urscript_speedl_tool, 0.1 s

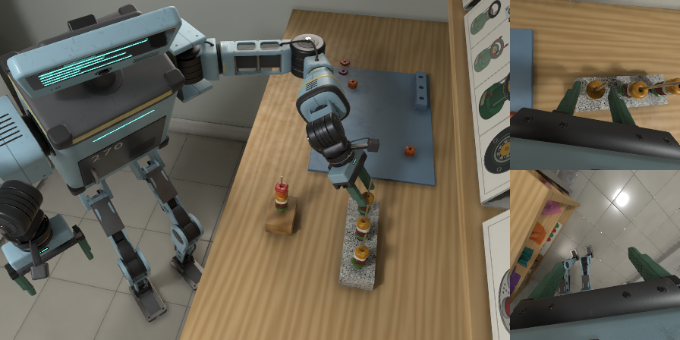R -421 812 453, 0 100 0, -78 0 -62, 110. L 236 941 722, 51 82 -26, -46 0 -89, 48. Base. Camera 1055, -3 76 65, 100 4 0

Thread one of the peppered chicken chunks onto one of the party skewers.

speedl(in_tool([0.000, 0.000, 0.000, 0.00, 0.00, 0.00]), a=5) # right
rq_move(0) # right
speedl(in_tool([-0.095, -0.077, -0.126, 0.00, 0.00, 0.00]), a=5) # left
rq_move(144) # left
set_base([0.000, 0.000, 0.00])
